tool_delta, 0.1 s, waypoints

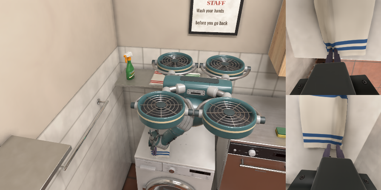R 40 1333 1355, 0 100 0, -100 0 10, 18. L 22 1357 1180, 0 100 1, 99 0 -11, 4. Camera 2225, -3 56 83, 100 5 0

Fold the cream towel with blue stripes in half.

R500506514499500500500 L499501502499499500501
